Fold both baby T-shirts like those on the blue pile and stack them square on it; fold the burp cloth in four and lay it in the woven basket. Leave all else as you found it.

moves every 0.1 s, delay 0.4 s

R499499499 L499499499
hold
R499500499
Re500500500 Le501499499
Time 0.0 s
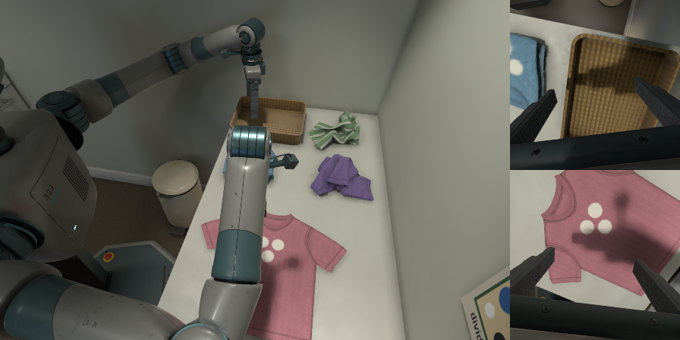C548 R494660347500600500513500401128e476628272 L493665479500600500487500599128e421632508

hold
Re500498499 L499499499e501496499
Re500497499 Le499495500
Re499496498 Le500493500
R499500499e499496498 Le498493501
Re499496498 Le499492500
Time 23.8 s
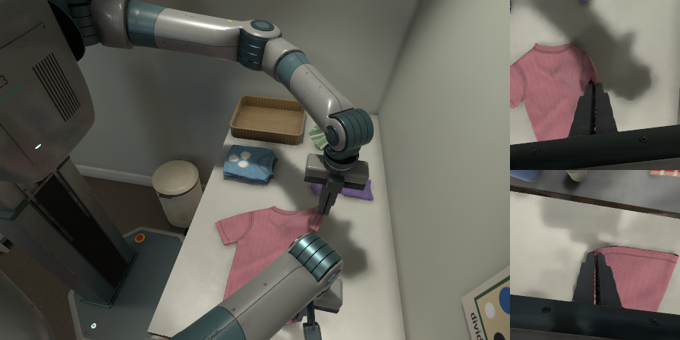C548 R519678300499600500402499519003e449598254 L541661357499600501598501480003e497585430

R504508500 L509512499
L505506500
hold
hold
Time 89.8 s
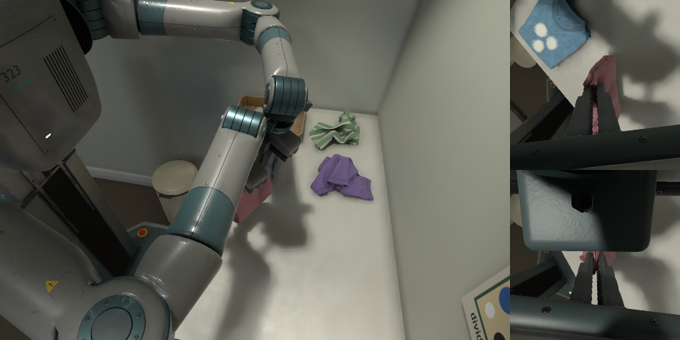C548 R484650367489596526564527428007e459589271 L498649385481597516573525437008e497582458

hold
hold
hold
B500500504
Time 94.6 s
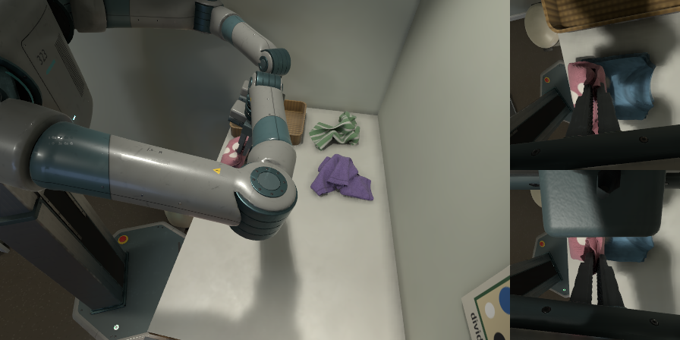C548 R486664417475595518590529467007e496597320 L492665440472596506594528481008e456592501

R510519496500502500500 L510519497
R507518498 L508518498
R504517498 L506517499
R502513500 L505514500
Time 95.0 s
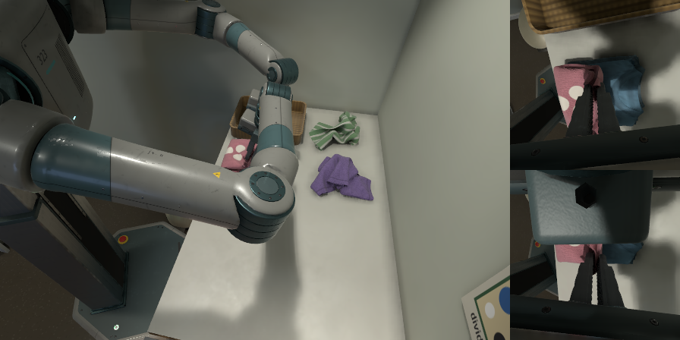C548 R492671416475595517589529465007e495600320 L497671438473596506594528481008e458594496

R500510500499501499500 L503510500
R499506500 L501505500
hold
R499501500500500500500
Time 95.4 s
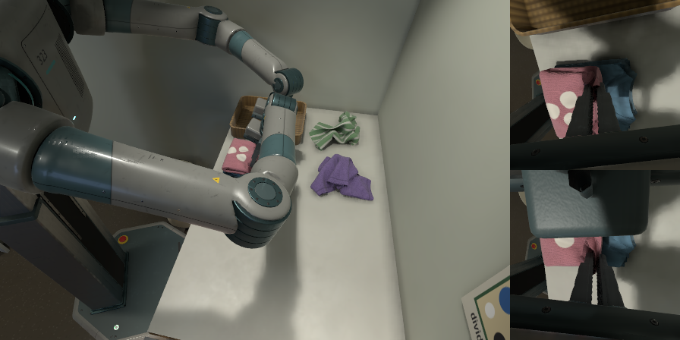C548 R495678415475595518588530464007e494603320 L501678438472596506594528481008e459598493

hold
hold
R498499500 L499500500
R499498500 L499499500
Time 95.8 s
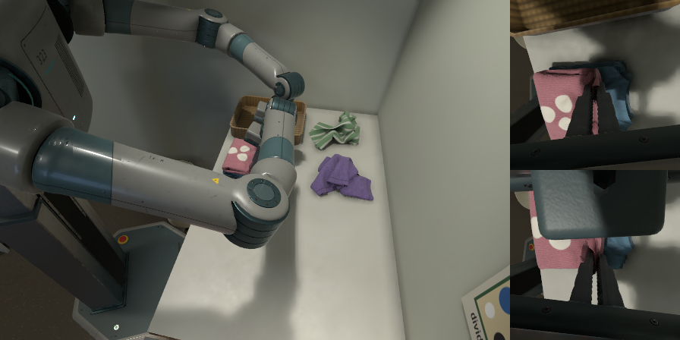C548 R496681415476596517588529463007e494604320 L502681437473596506594528481008e459599491

R501498500 L499498500
R502498500500500500505 L500498500499500500515
R503497499 L501498500
R503497499500500500504 L502498499
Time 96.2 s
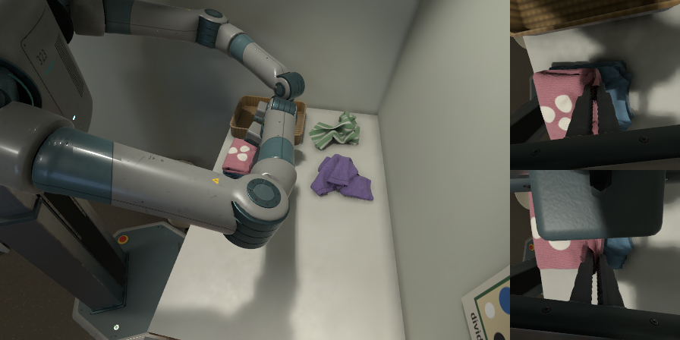C548 R496681415476595517588529463007e494604320 L502681437473596506594528481008e459599491

R503497499 L502497499500500499493
R503498499500501500508 L503497499
R504498499 L503497499500500500503
R504498499500501500506 L504498499500500500514
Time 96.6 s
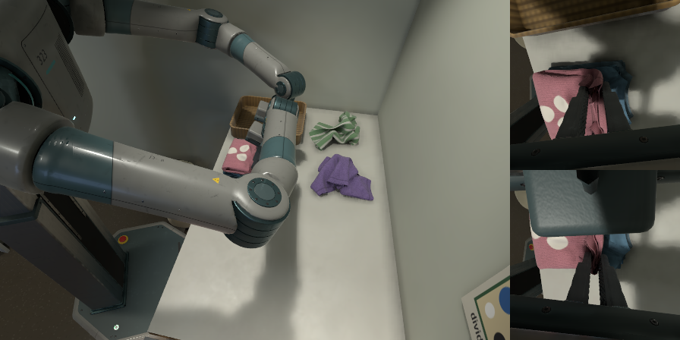C548 R497680414476595517588529463016e494604321 L502680437473596505594528481023e459599491

R504497499 L504498499
R504497499 L504497499
R504495499499501500500 L504494498
R504493499499501499503 L503492498500500499503
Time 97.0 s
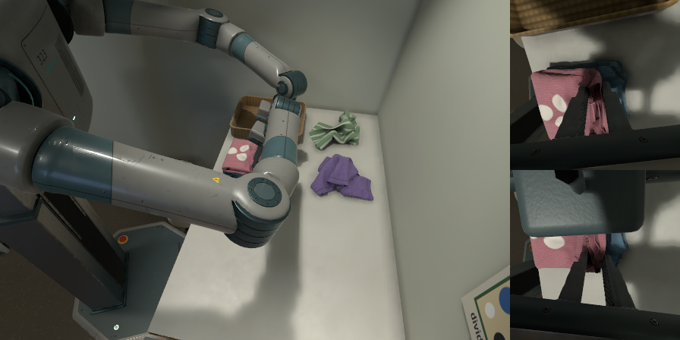C548 R499680414476595518588529462030e494604320 L504680437473596505594528481030e460598490

R504490498 L503490498500500498500
R504489498500501498500 L503489498500500498500
R504487498499501497500 L503487499500500497500
R504487499499501497503 L503486500499500497503
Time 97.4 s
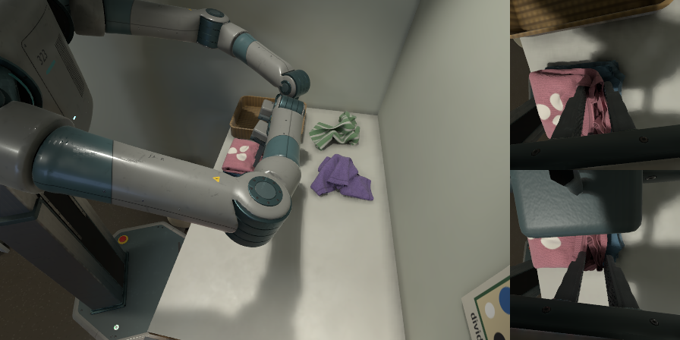C548 R500679414476595517587529461033e494603320 L506679437473596505594527481033e461598489

R503487499 L503487500
R502489500500500498500 L503489500499500498500
L502493500
hold
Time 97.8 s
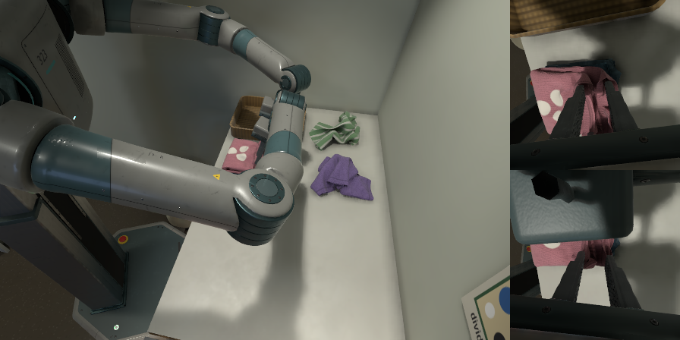C548 R502675413479596517588527460036e495600320 L507675436476597505595525481036e461596489

hold
R499499500
hold
hold
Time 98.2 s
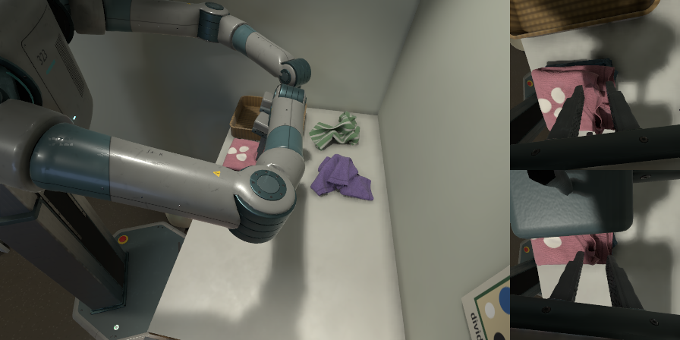C548 R503672413481597517588525460036e496598319 L508671436478597504596522481036e461594491

hold
hold
R499499501 L498499501
hold
hold
L499499500
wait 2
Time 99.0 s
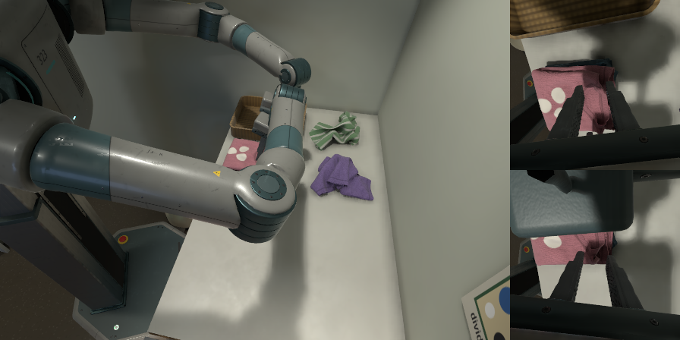C548 R503672413481597517588525460036e496598320 L508671436478597504596522481036e461594491

L499499501
L497499504500499500500 B500500497
L496499508 B500500493
L494499511500498500500 B500500489
L493499515500497500500 B500500486
L492499519500496500500e493497516 B500500483
L491499522500495500500 B500500481
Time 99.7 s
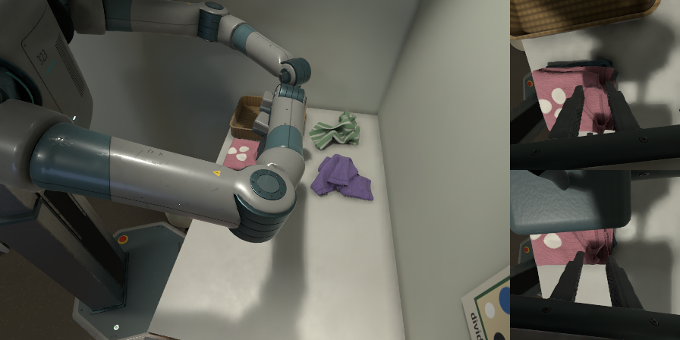C548 R504671413481597517588525459036e496598319 L508671437478597504596522481036e461594491

L490498523501495500500 B500500479
L490499524501495500500 B500500479
L490499525500495500500 B500500479
L490499525500495500500 B500500479
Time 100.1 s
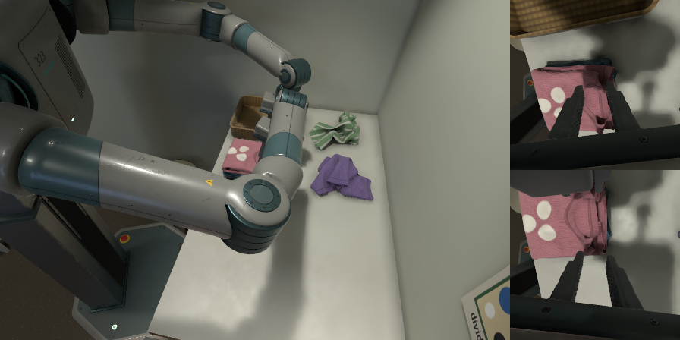C548 R505672407481597517586525456036e493598314 L509671436478597504595522480036e463594492

L490499523500496500500 B500500480
L491499520500496500500 B500500482
L493499517 B500500485
L494499514500497501500 B500500488
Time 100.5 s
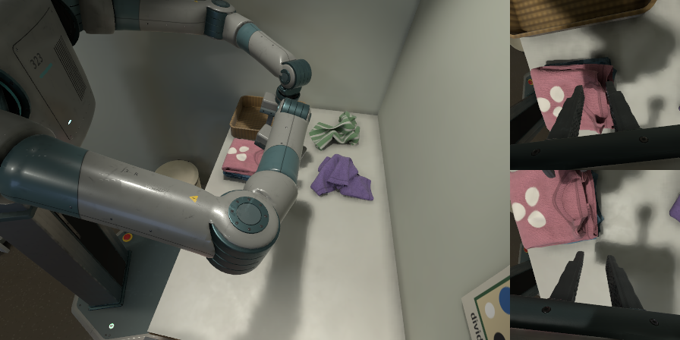C548 R506671398482597519583525451036e488598306 L509671435478598505596522480036e466593494

L495499511 B500500492
L496499506500498500500 B500500495
L498499503
hold
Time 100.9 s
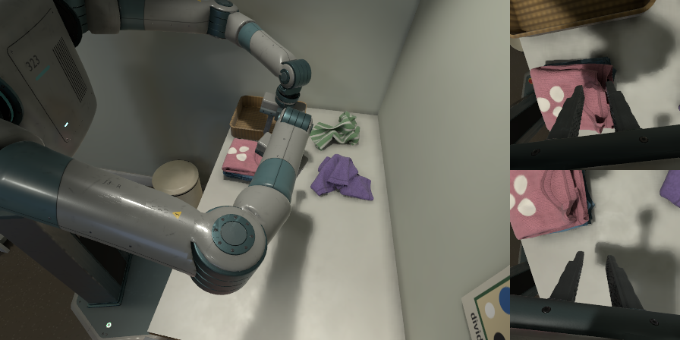C548 R506671390484597520580525446036e484598299 L509671435479598505595522480036e468593496

hold
hold
R500498500499503500500 L502498500
R502498500499506500500 L505498501499501499500
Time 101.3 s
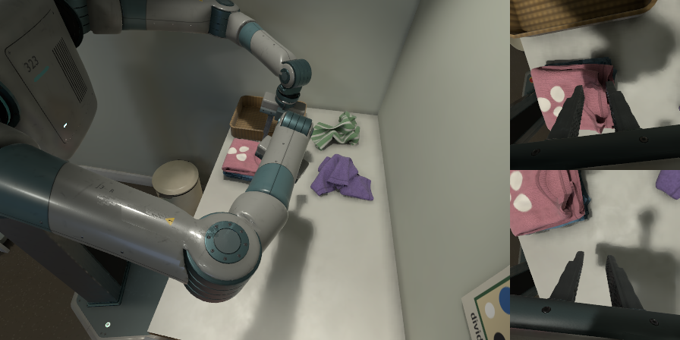C548 R506672388484597520579525445036e482598297 L509671435478598505595522480036e468593497

R505497499498510500500 L510496502499502498500
R508497499497514500500 L512495503498502497500
R510496499496518500500 L515495503498503496500
R511496500496520500500 L517496504498503496500
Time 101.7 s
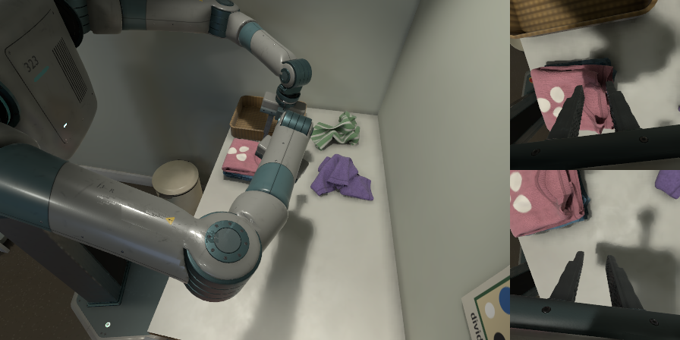C548 R506671388484597520578524443036e482598297 L509671436478598504596522480036e468593497

R511496500496521500500 L518496504498503495500
R511497501496521500500 L519496503498503495500
R511497501496521500500 L519496502498504495500
R511497501497522500500 L519497502498504496500
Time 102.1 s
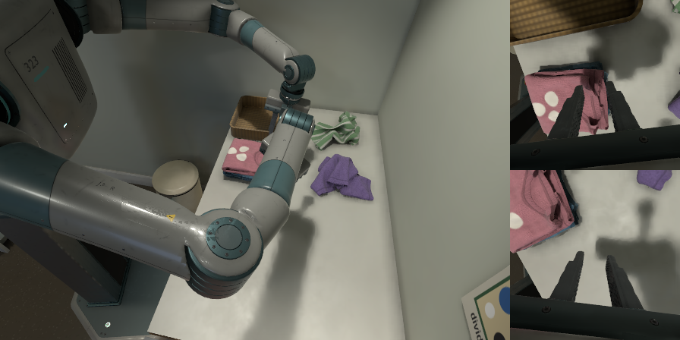C548 R510671388487597518566522429036e483597298 L514670437482598503596518477036e469592497

R512497501497522499500 L519498501498504496500
R513498501498522499500 L519499501498504496500
R513498502498521500500 L518498500498504495500
R513499501499521500500 L517498500498504495500
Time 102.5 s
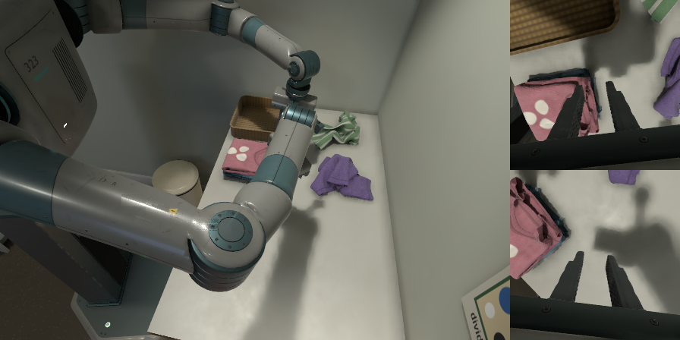C548 R514670388492598516545518412036e484596300 L521669438487599501595512472036e469591497

R513499502499521499500 L516499498498504495500
R513499502499521499500 L516500496498504495500
R513499502499522499500 L515500495499505496500
R513500501500522499500 L515501495499505496500
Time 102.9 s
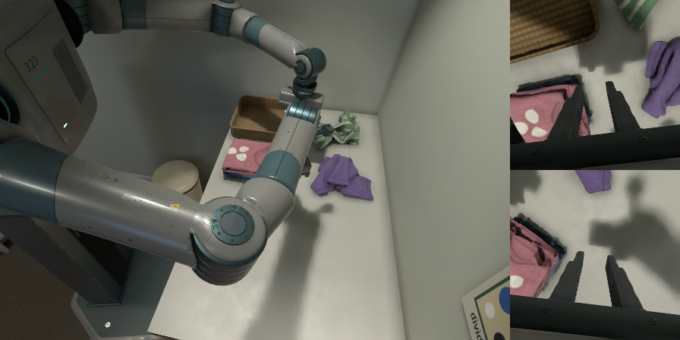C548 R519669389496599515519515403036e484595302 L529669439492600499594507467036e470591496

R513501502500522499500 L516501496499505495500
R514503503500521499504 L516502496498504495500
R514503505500521499500 L516502496498504495500e505500491
R514503506500521499497 L516503497499505496500
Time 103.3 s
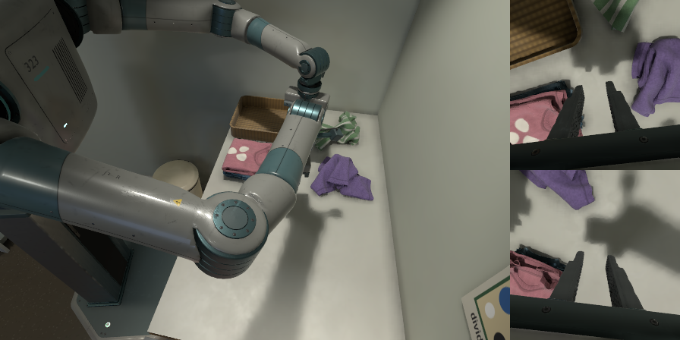C548 R525669390501599514492514401036e485596304 L535669437497600497592501462036e470591494

R514504506501522499500 L516504497499505495500
R514505505501522499500 L515505496499505495503
R514505505501522499500 L515506496499505495500
R514505507501521499500 L515505496499505496495
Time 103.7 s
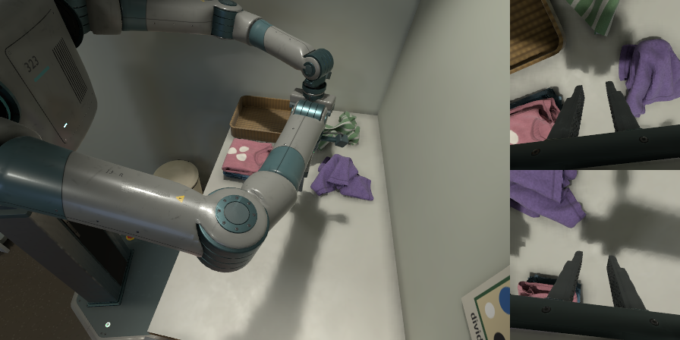C548 R530671391505599513466514407040e485597307 L541670436502600495590496457036e471592492

R514506507501521498500 L515505496499505496500
R514507508501521498500 L514505495499505495500
R513507507501520498505 L513506496499505495500
R513506506501518498500 L512505496499505496500
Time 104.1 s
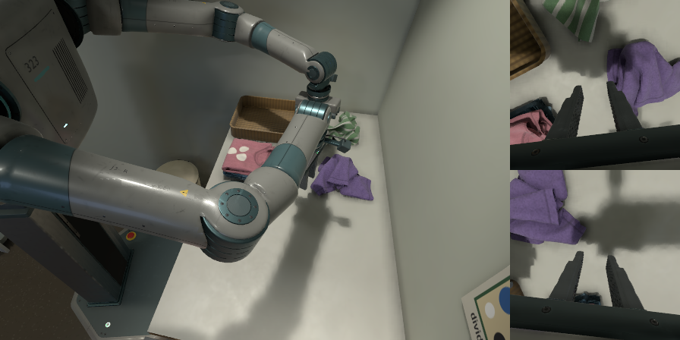C548 R536673393509599512441515420037e485598311 L547672435507600493586490451037e473592489

R510504505501514498497 L509504497499504497500
R507502503501510499500 L506503497
R504500502501506499500 L502502498500501498500
R501499500
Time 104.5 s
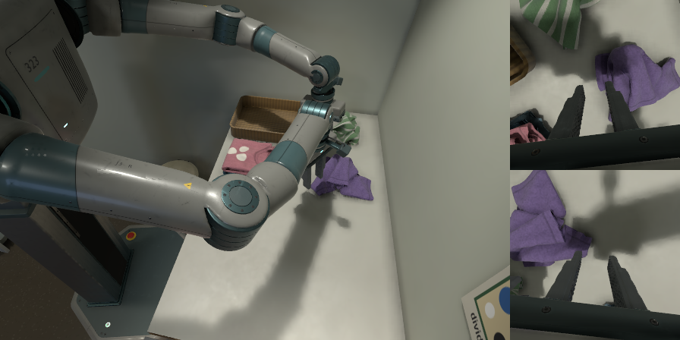C548 R541676396514599510423517438042e485600317 L552675434512599491583485446034e473594486

hold
R499499499 L499498500
hold
hold
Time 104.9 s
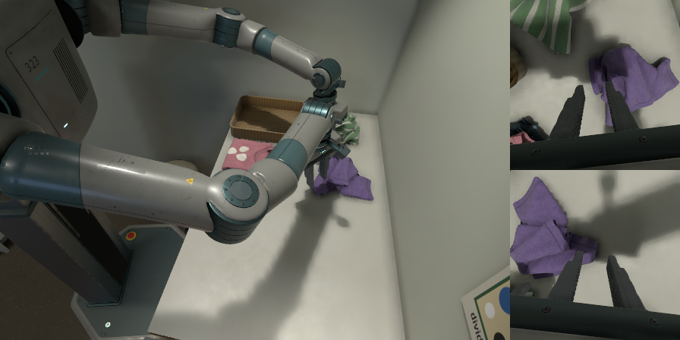C548 R544677397516598509416518448039e485601320 L555676433514599490580483443034e474595484

hold
hold
hold
R499498498 L499498498
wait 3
R500504500501500501503 L498503497499500501503
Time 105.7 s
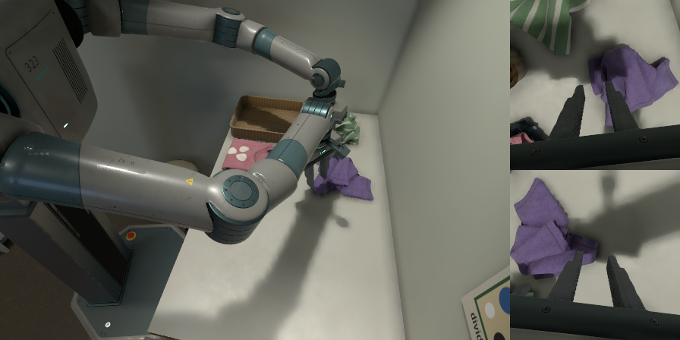C548 R544677397516598509416519448039e485601320 L555676433514598490580483443034e474595485

R502509501503500503497 L497509493497499503495
R503514503505501504500 L497516490495498504500
R504517504506501505493 L497519488494497505497
R505519504507501505500 L496521487494497505500
R506519505507501505500 L496520488494498504500
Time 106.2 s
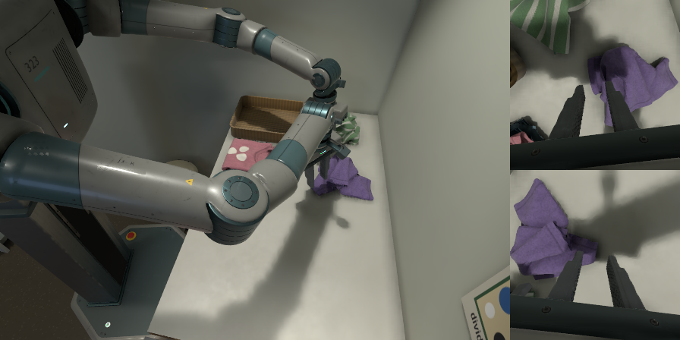C548 R544677397516598510416519448042e485601320 L555676432514598490580483443037e474595484

R505517504506501504500 L496518490494498504500
R503514503505500503500 L496514492495498503500
R501507501503500502500 L497508494
R499502500502500501503 L497503496499499501503
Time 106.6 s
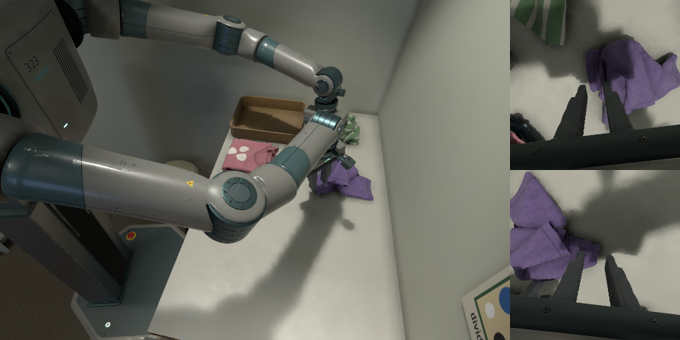C548 R546683398510598516415517451033e484605323 L554683429508598483583484447026e474600479

R498499500 L498500499500500500503
L499498500500500500496
R499499500500500500495
hold
